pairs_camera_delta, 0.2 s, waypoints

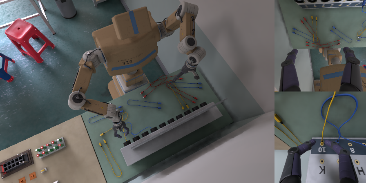R -103 322 1223, 19 74 64, 92 -36 14, 25, tips 0 -21 146, 0 20 147. L 292 -98 1047, -1 34 94, -89 42 -16, 126, tips 0 75 146, 0 -74 147. Base. Camera 2144, 1 -35 -94

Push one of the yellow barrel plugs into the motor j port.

R: position x=-22 y=-17 z=-2 rotation rx=+0.6 ry=+2.8 rz=+8.6 grip=+1 thumb thumb_x=+0 thumb_y=-1 thumb_z=+0 index index_x=+0 index_y=+0 index_z=+0 | L: position x=+0 y=+0 z=+0 rotation rx=-0.1 ry=+0.0 rz=+0.0 | base forward=+0 left=+0 turn_left=+0.0
